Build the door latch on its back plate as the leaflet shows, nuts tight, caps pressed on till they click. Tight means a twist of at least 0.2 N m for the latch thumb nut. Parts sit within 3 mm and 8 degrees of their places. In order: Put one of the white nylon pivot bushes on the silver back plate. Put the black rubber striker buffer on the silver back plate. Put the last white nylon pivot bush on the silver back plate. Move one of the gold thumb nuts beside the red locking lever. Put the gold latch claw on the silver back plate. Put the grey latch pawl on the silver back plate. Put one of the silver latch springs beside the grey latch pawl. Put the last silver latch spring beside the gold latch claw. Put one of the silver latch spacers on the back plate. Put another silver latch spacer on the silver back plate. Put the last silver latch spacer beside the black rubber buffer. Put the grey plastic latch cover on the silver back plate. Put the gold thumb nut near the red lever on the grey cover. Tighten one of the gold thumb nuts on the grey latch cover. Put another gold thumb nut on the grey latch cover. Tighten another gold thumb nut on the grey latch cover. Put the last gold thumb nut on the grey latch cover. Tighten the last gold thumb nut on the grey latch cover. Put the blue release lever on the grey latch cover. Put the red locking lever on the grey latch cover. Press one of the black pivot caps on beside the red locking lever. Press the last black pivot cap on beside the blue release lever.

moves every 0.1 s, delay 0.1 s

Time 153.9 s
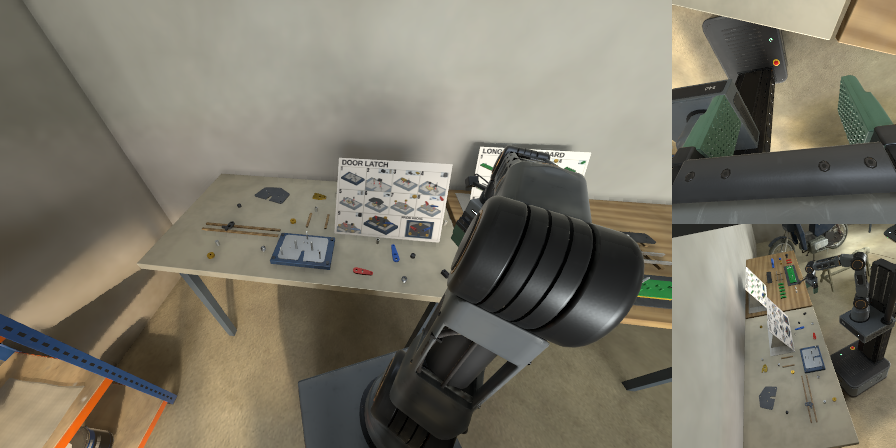C543 R586606346500600500597500526094e539541277

hold
R500497500
R500491500e500491500
R500483500e500482500
R500477500e500478500
R500475500e500479500
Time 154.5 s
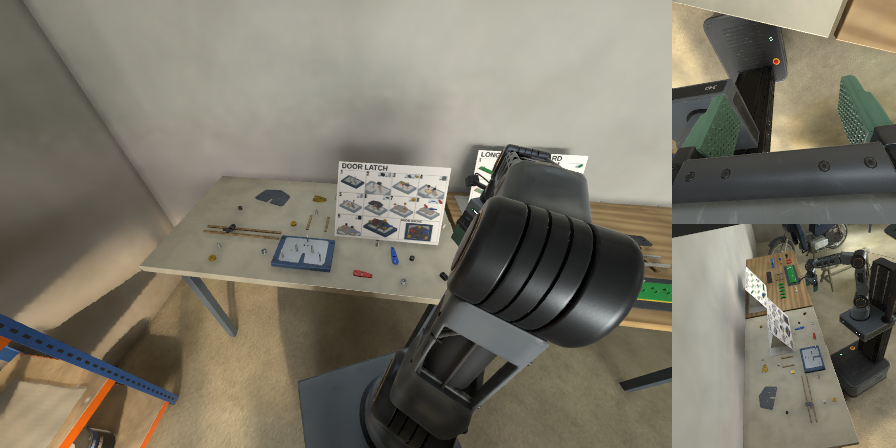C543 R586605346500600500597500526094e539541277

R500476500e500479500
R500479500e500479500
R500480500e500479500
R500484500e500480501
R500492500e501485501
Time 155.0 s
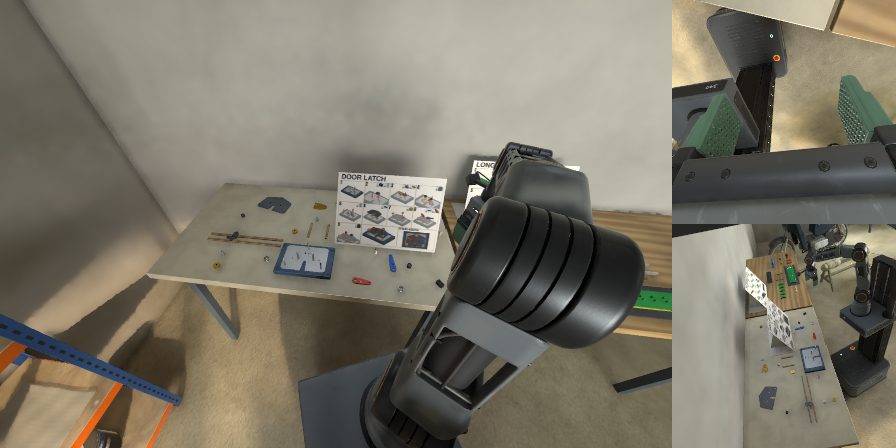C543 R586605346500600500597500526094e539541277

hold
hold
R500499500
hold
hold
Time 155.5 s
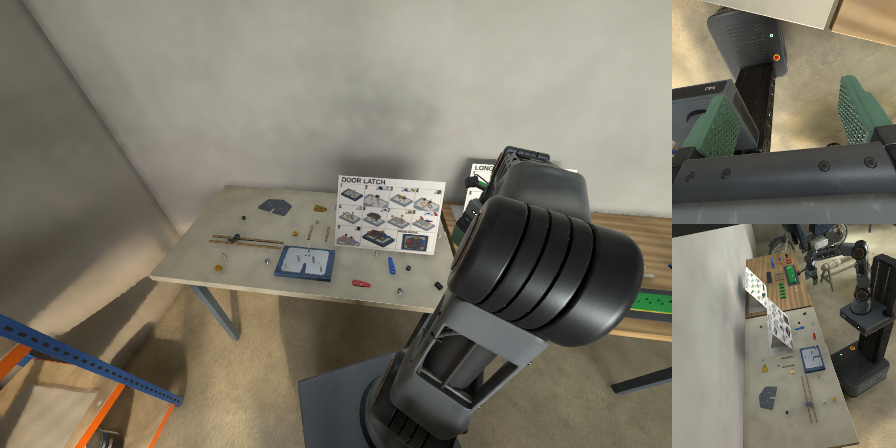C543 R586606346500600500597500526094e539541277

B505500500
B517500500
B532500500
B544500500
B552500500
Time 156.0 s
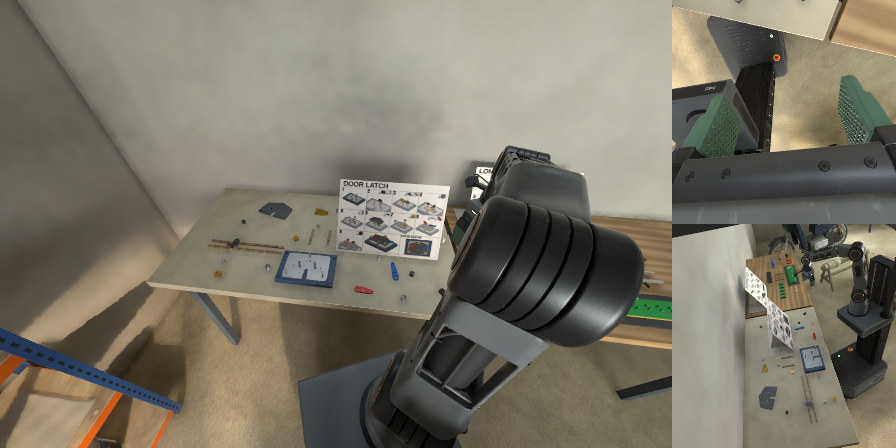C543 R586606346500600500597500526094e539541277

B556500500
B555500500
B550500499
B540500499
B527500500
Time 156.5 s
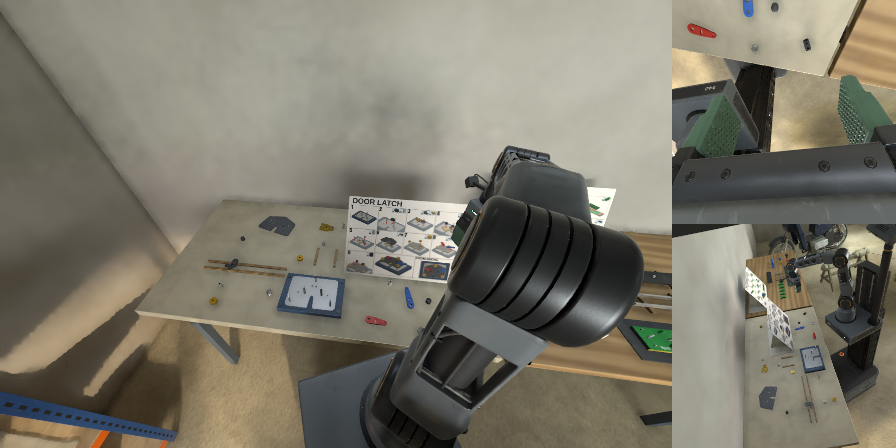C543 R586606345500600500597500526094e539541276

B512500500
hold
hold
R508505504502499500486 B500500500
R517511510503498501500
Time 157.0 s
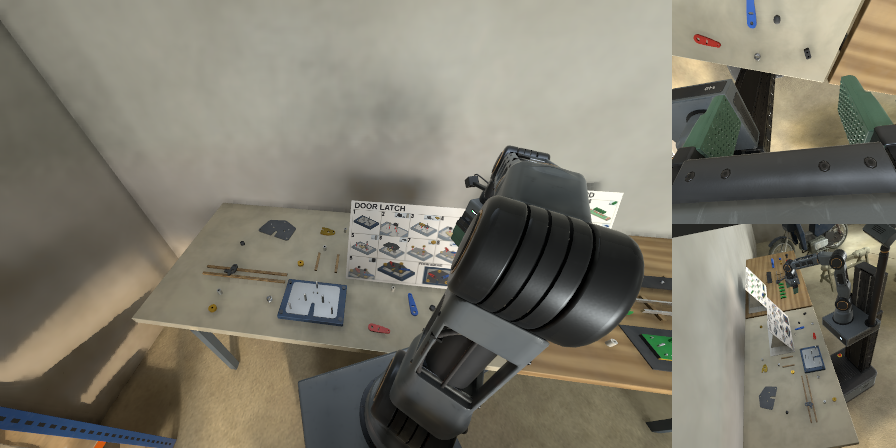C543 R587607346500600501596500526094e540541278

R528517515505494502500
R536521518507489503500
R539523521509486503500
R539525522509485503500
R539526522508484503500
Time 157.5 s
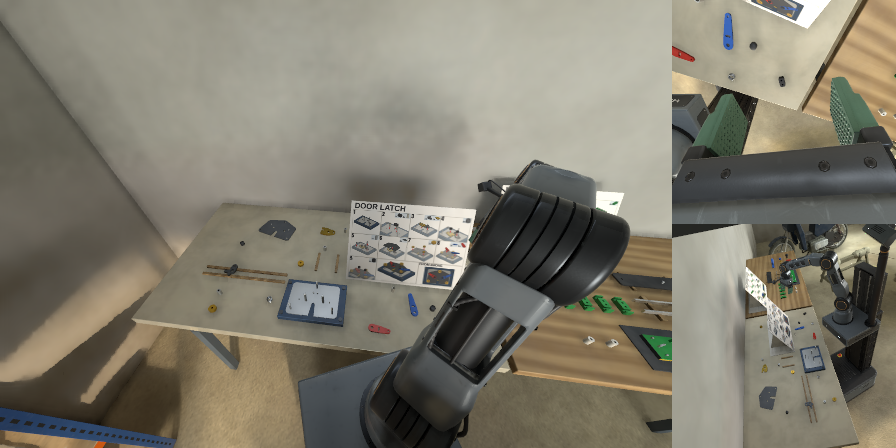C543 R606618356492599513589501545080e554547290

R538528523508484504500
R536531523508484505500
R532532523508484505500
R527535524508485505500
R522537526507485506500
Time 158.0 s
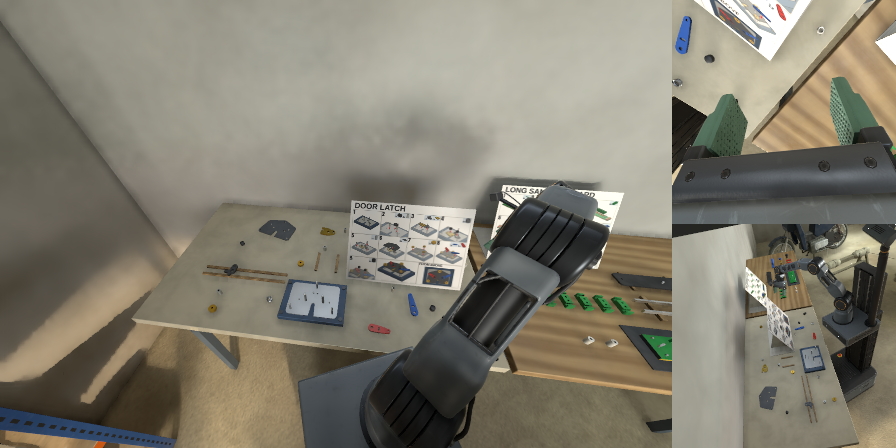C543 R624635369478595522571501570080e574564304

R517540529506484507500
R513541530506485506500
R508536524504490504500
R504528517502494501500
R502518511
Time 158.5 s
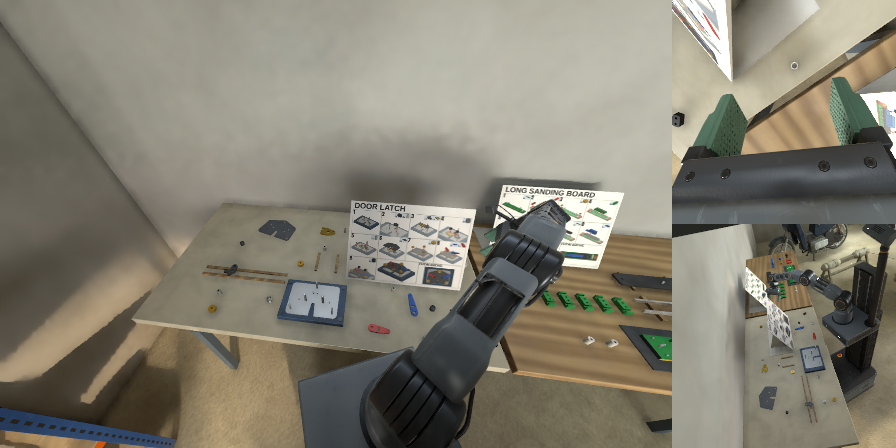C543 R631655382464590523554500584080e587592316

R501510507
R500503503500500500500
hold
hold
R500500500
R500502500500500500460
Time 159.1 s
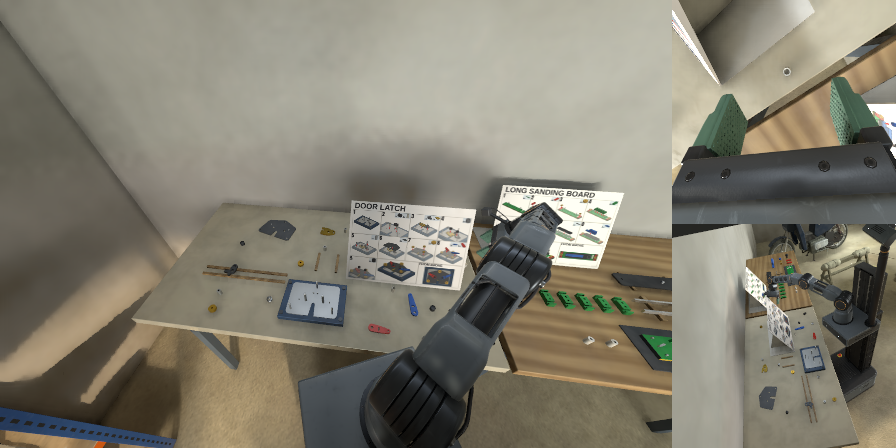C543 R631658384464591522553500585080e587596317

R499510501500501499460
R497520501499503498460
R494533502499506499500
R492542503500507499500
R493540503500506500460
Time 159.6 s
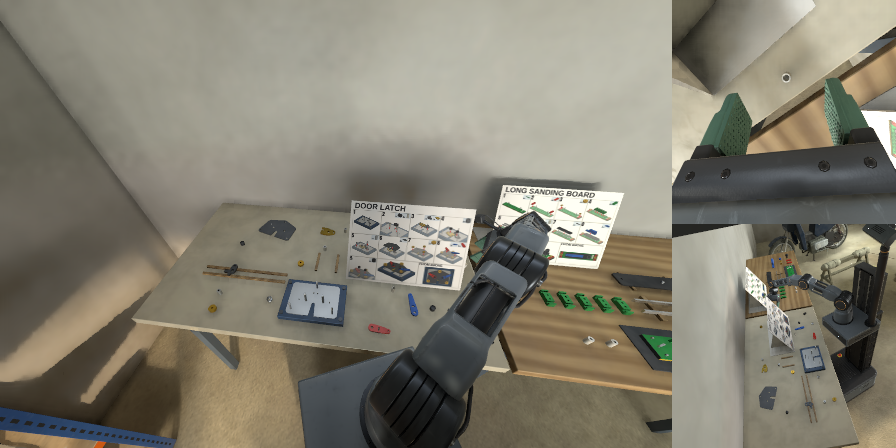C543 R629671385467591524559500580061e587597318

R495531503500504500467
R497520503
R498511502
R500504501
hold
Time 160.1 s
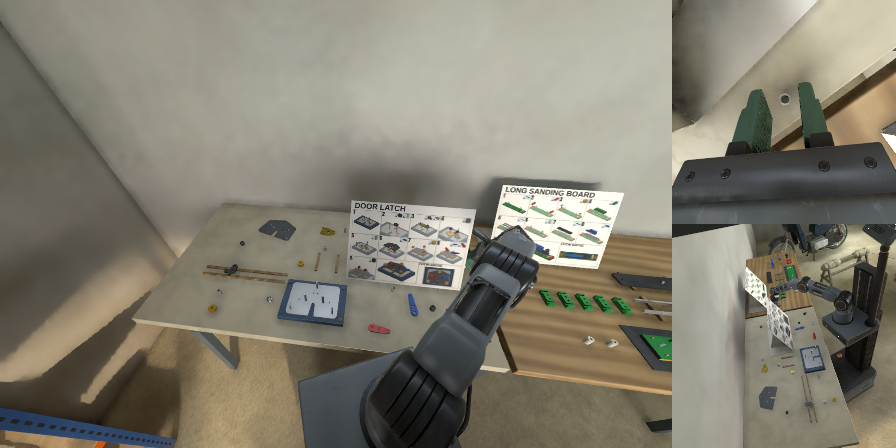C543 R627682386468591525562500578028e587602320

hold
hold
R500501499
R500503499
R500505499500501500500
R500506499
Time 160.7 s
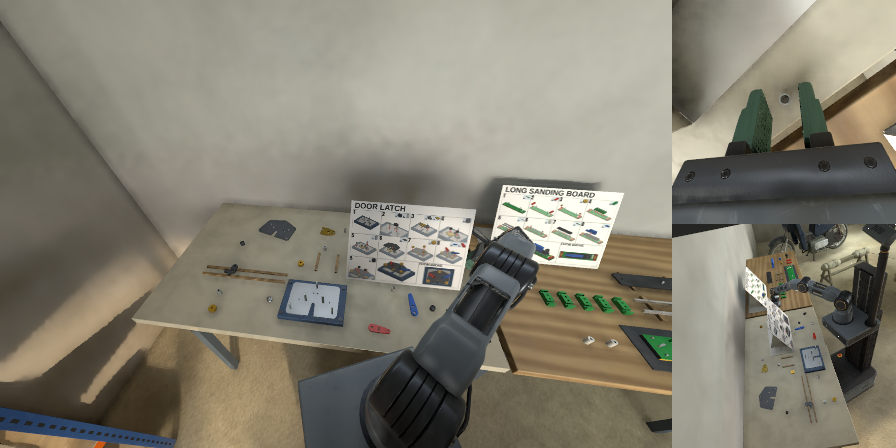C543 R627683386468591525563500578028e587602320

R500506500
R500505500
R500505500
R500506500
R500506500
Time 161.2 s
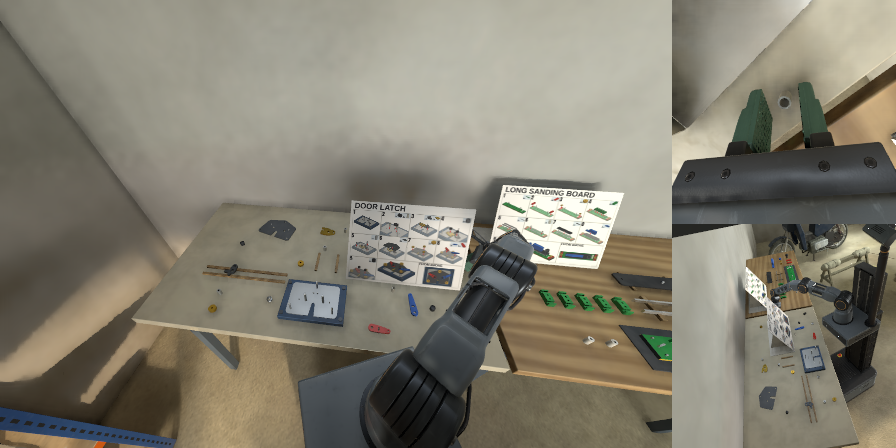C543 R627686386468591526563500578028e588605320

hold
hold
R500500500500500500472
hold
hold
hold
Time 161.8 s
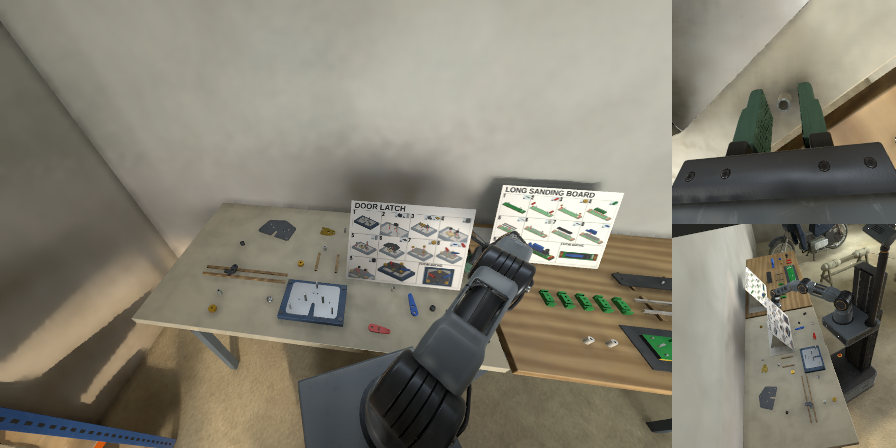C543 R627687386468591526563500578019e588605320

hold
hold
hold
hold
R499489500
R498479498
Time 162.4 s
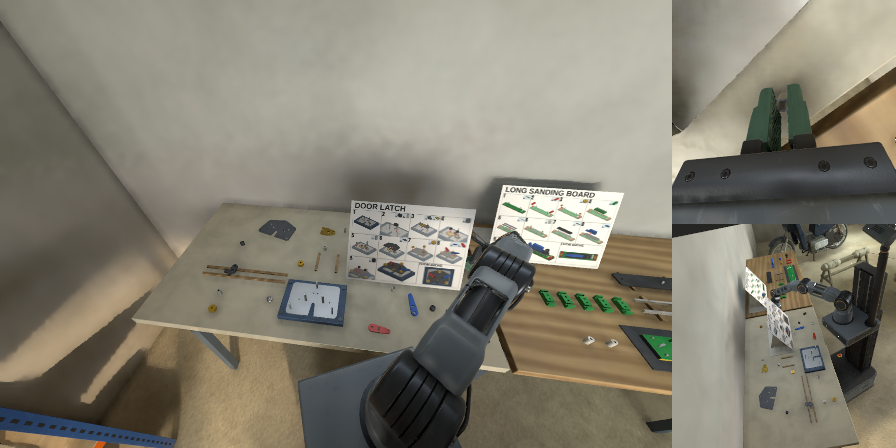C543 R627685385468591526563500578011e587604320

R496474487
R493477473
R492484459
R490492450500501500500
R483496450
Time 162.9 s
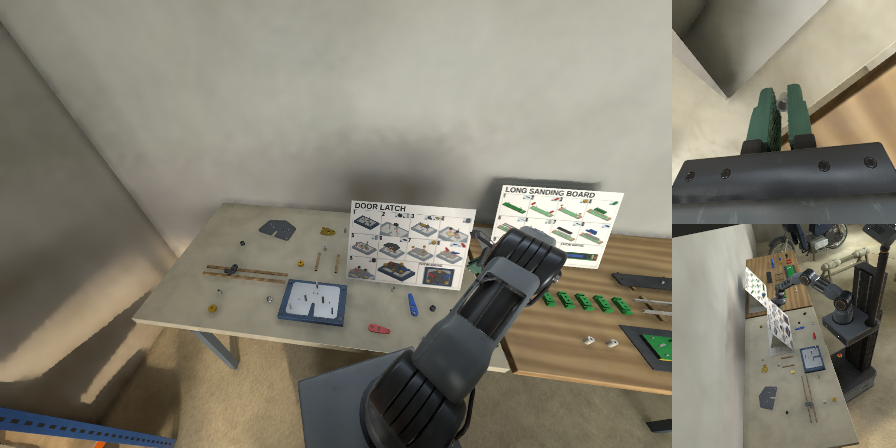C543 R623675369469591527564499577011e585582311

R475495455499502500500
R464495466
R455495478499501501500
R447495490500502501500
R443495498500502500500
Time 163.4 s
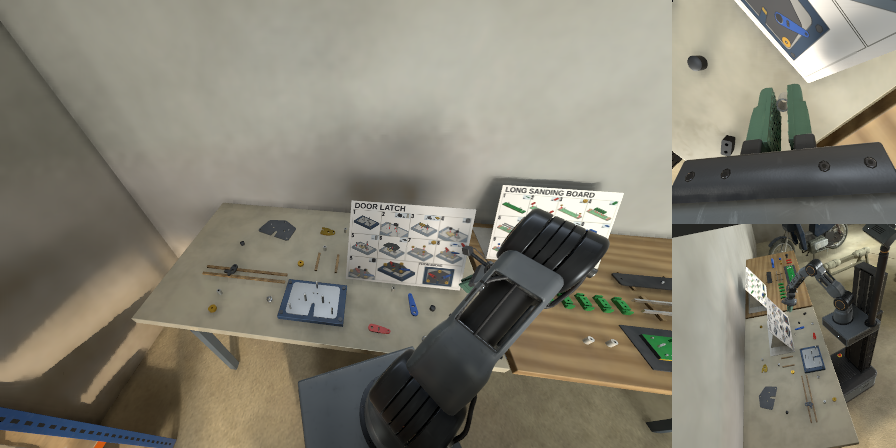C543 R602673353470591527566500575011e574564303

R444495502500501500500
R447495505500501501500
R450496506500502501500
R449497505500502500500
R446496503500502500500
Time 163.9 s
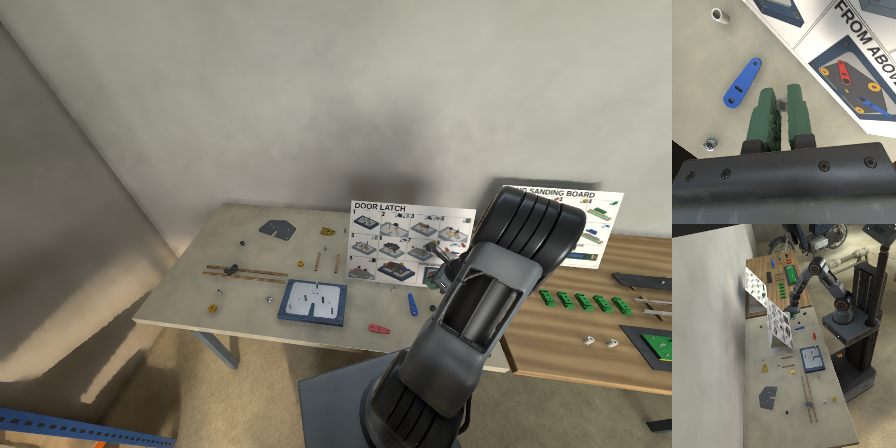C543 R573670355471591528569499572011e559554303

R444494502
R443494501500502501500
R443495499500502501500
R444496498500502501500
R445495498
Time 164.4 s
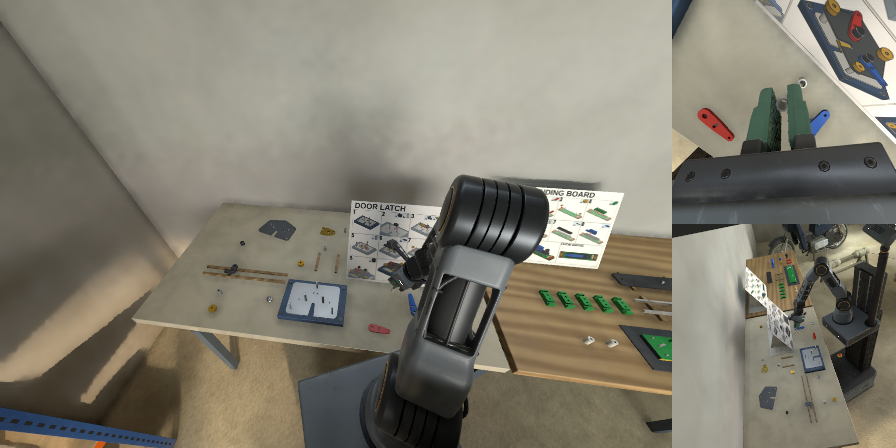C543 R542668355472591529572500570011e543548301

R446494496500501500500
R446494495500502500500
R447497495500502501500
R448500496500501501500
R448501496500501501500
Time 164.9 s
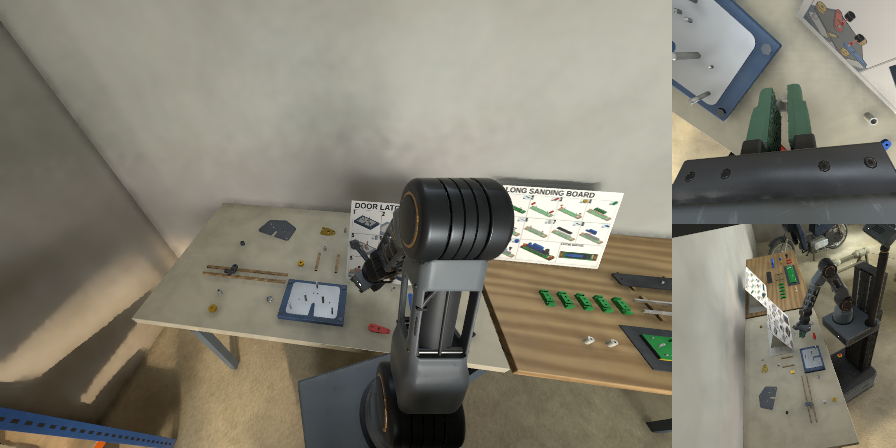C543 R512666352473592530574500567011e529546297

R448501495500502501500
R446501494
R446501493500501500500
R449501492
R455500492
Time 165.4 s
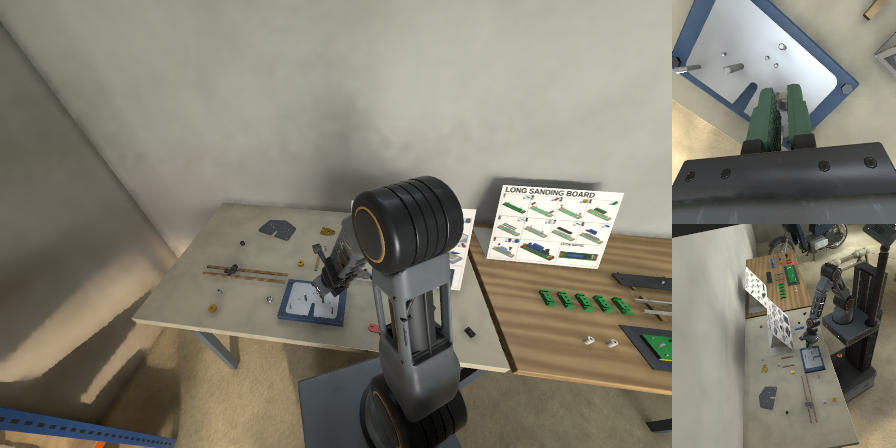C543 R484667348474592531576499565011e516547296

R467501495
R478502498500500501500
R488503500
R495504500
R499503501
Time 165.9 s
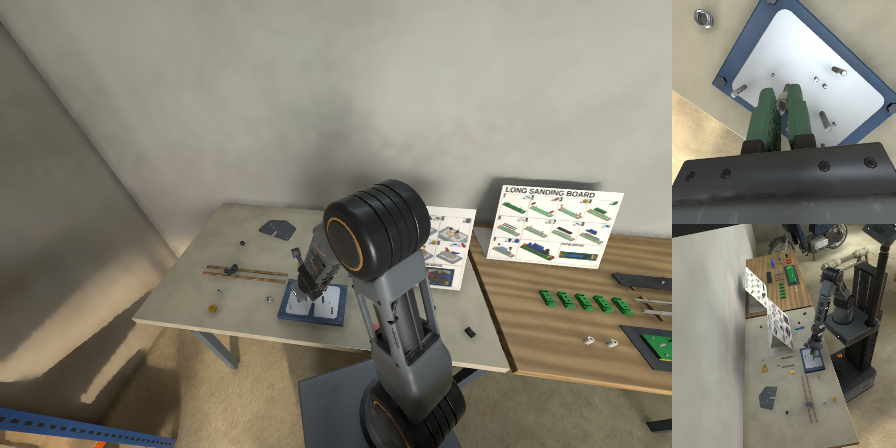C543 R473668346474592530576500565011e510549297

R500501501
hold
hold
hold
R501501499
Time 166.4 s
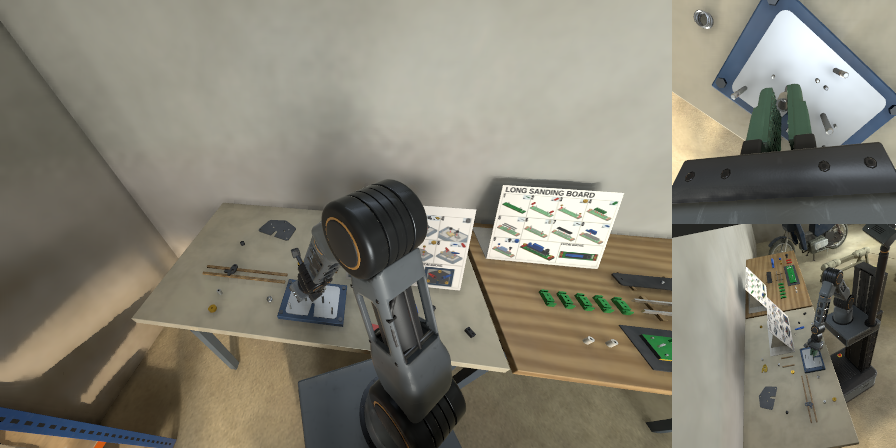C543 R473669347474592530576500565011e510549297

R502503499
R501504500
R500505500
R500506499e497503504
R500506499
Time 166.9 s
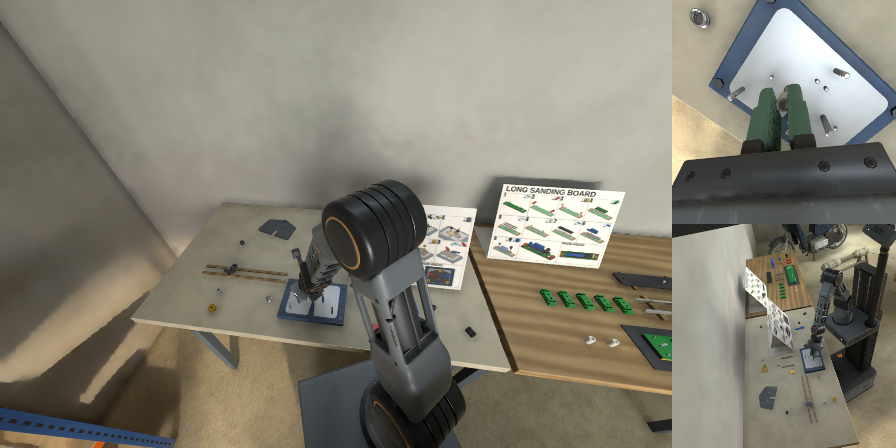C543 R473669346473591531576500565011e510549297

R500509501
R500500500
hold
hold
hold
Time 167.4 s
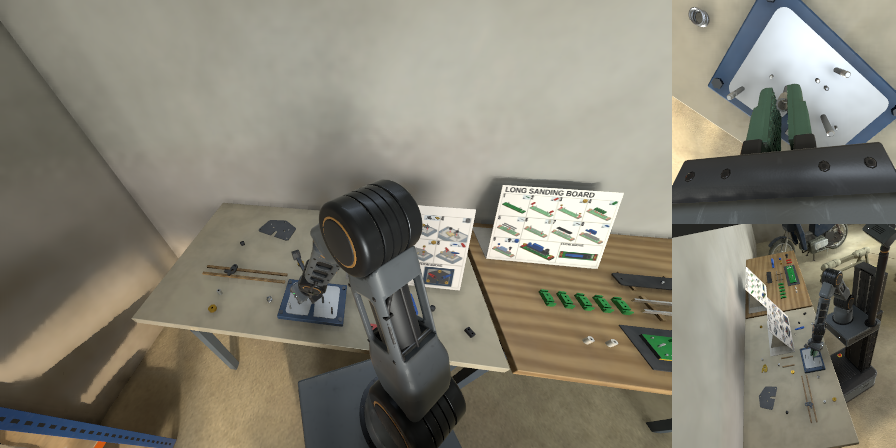C543 R473670346474591531576500565011e509550299

hold
hold
hold
R501499501
R501498501
hold
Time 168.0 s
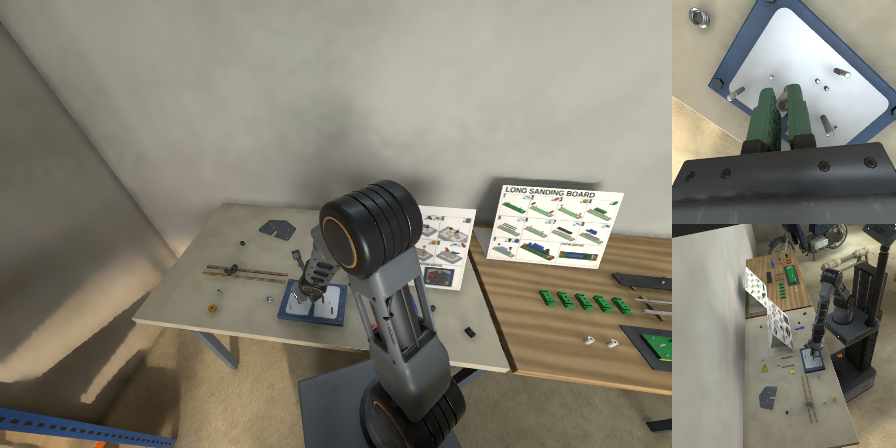C543 R473670347473591531576500565011e509550298

hold
R500502500
R500504499
R500506499
R500507500
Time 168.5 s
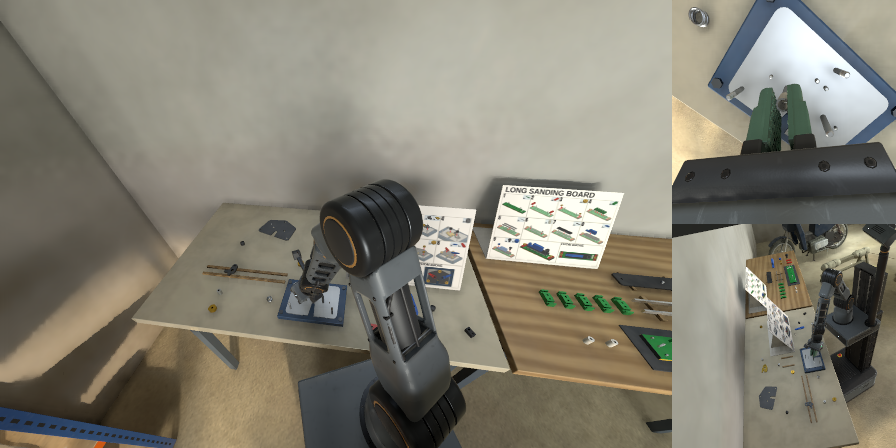C543 R473671346473591530576500565011e509551299

R500506500
R501506500
R500506500
R500506500
R500505500
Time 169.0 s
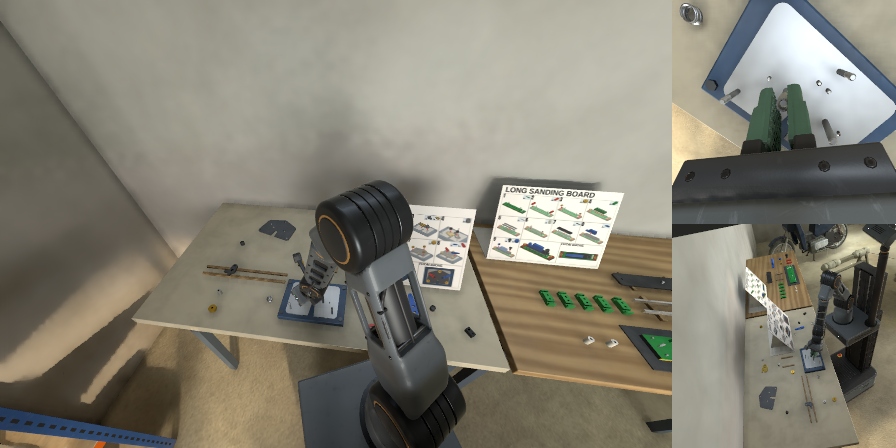C543 R473675346473591531576500565011e507552302

R500505500
R500506500
R500506500
R500506499
R500505499
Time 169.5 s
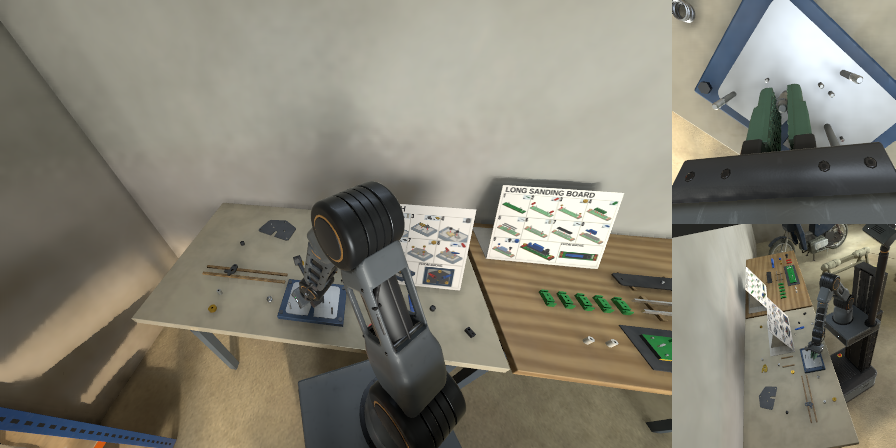C543 R473678346473591531576500565011e505554304

R501506500
R501506499
R500506499
R501505499
hold
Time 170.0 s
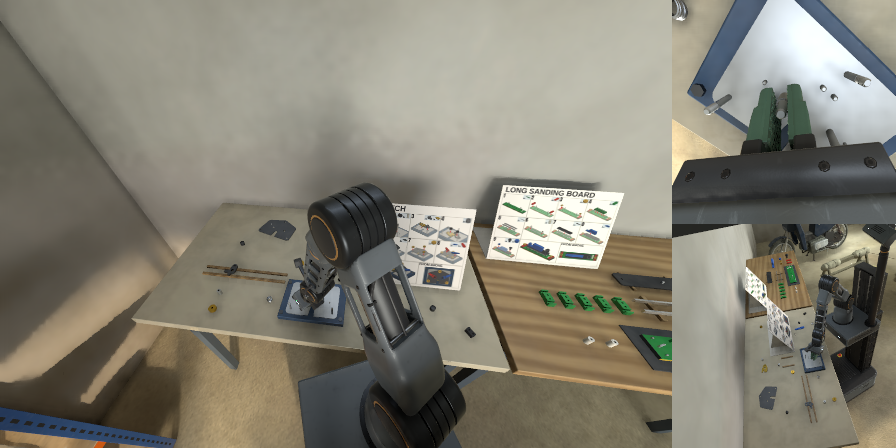C543 R473681346473591531576500565011e504556306

hold
R501502499499500500515
R501502499499500500507
hold
hold
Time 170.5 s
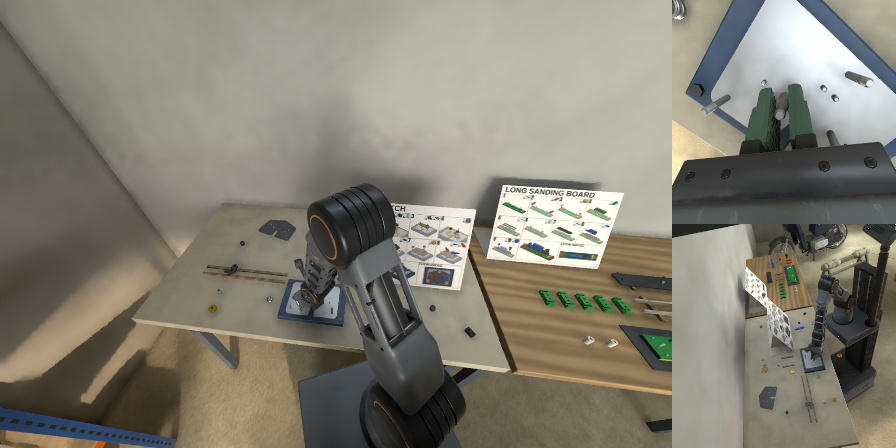C543 R474682346473591530576501565021e504556307

R500496500
R500488500500500499500
R500482500
R500484500498500498500
R501493500
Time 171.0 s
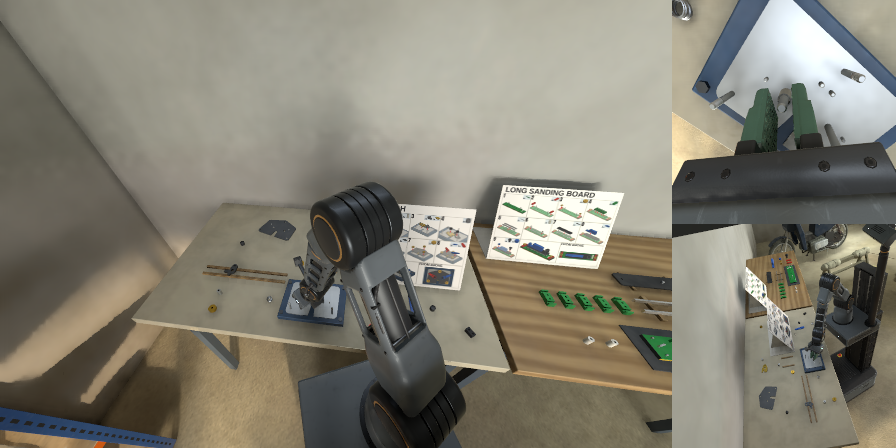C543 R474676346474592530576500565018e507553302

hold
hold
R500499500
hold
hold
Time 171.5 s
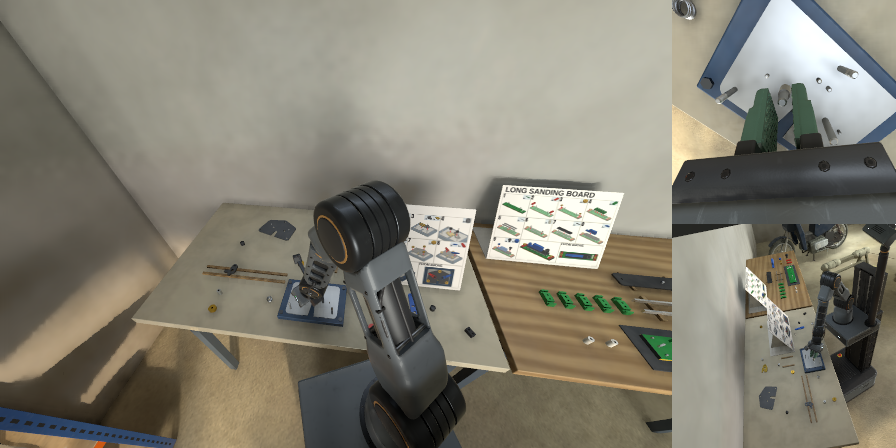C543 R474675346475592529576500565018e507552302

hold
R511502499499501500522
R522503497499502499500
R528503496497505497500
R537504494495508495500
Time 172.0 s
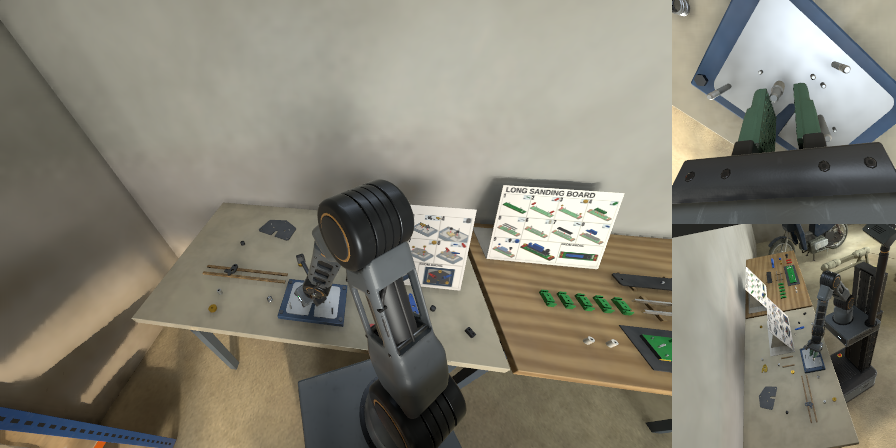C543 R479676345476593528577500564033e510552302

R544505493494511493500
R505499500500500501500 B500500500
R506498500 B500500499
R511498504500502502495
hold
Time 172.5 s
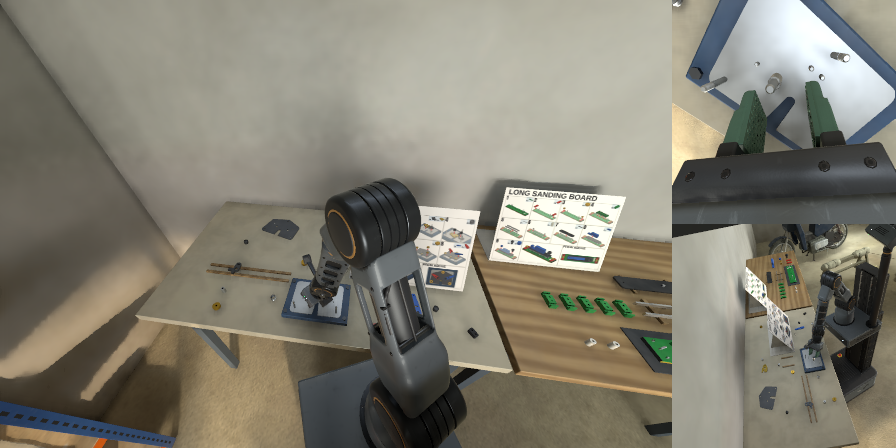C543 R480675346473592528577503564033e511552303

hold
R508500502499502498500
hold
R505500500
R504500500
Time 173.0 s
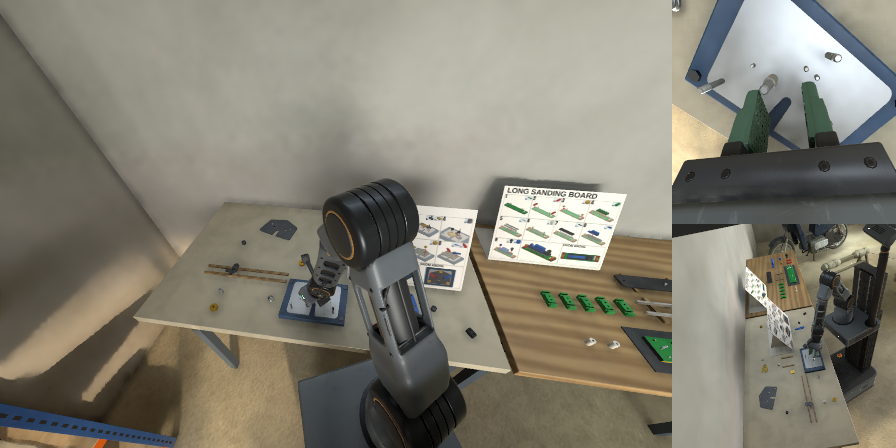C543 R480676346475593528578502562034e510552303

R503499500
R502499500
R501499500
R501500500
R500500500500500499503
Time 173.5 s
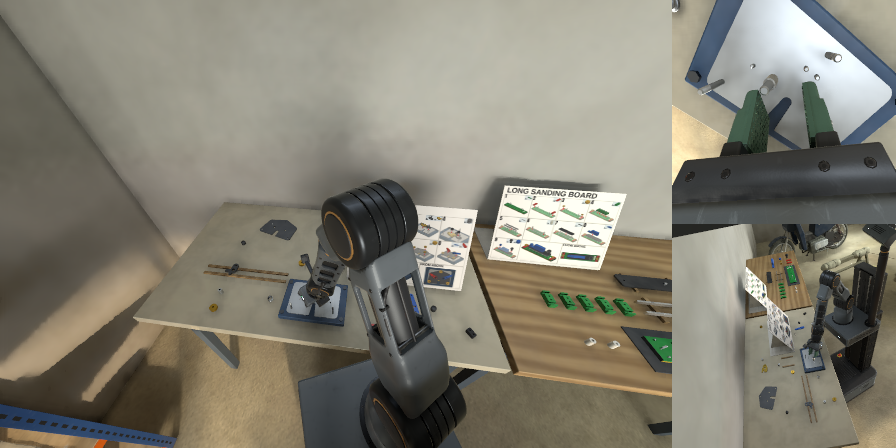C543 R479676346476593528579502562035e509552302

R497498500500499500503
R495497500499499502503
R494495500498499502503
R495493500498499501503
R497492500498499501496
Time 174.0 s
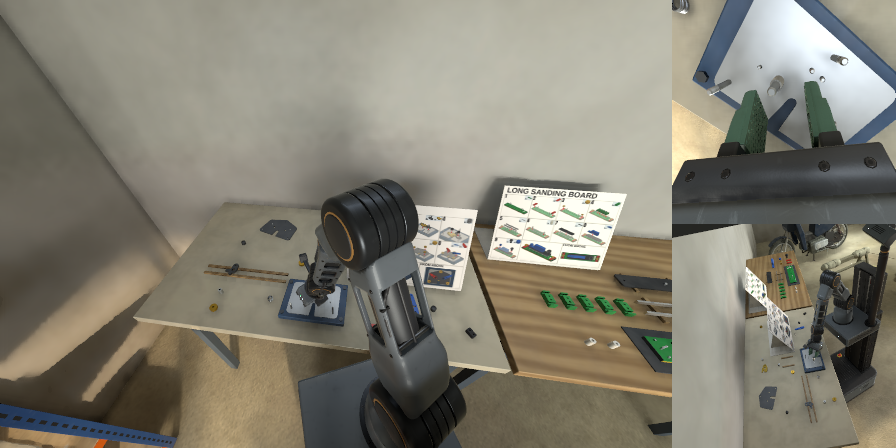C543 R477674345474593526578504563038e510551301

R498491499497500501500
R500491499497500500500
R501490500498500498506
R501491500497501498500
R502491500497503498500
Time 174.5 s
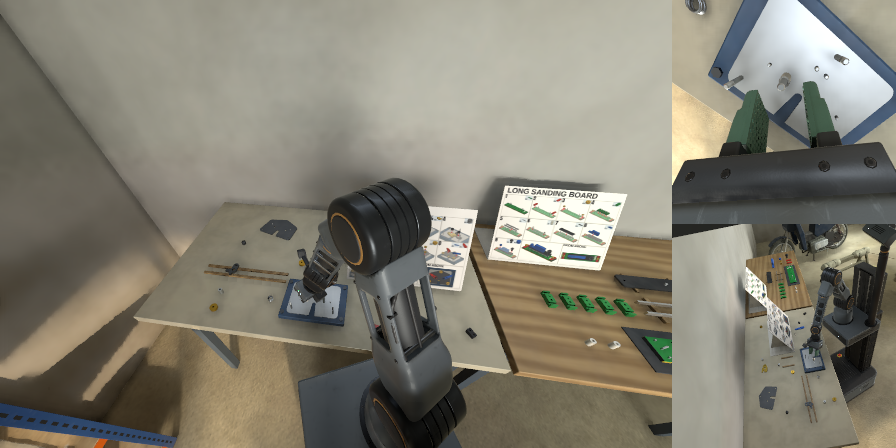C543 R476669345474594522577506563034e512549298

R505491500495504496500
R507492498493505495500
R511494498492507493500
R513495497492507491500
R510497498495505494500
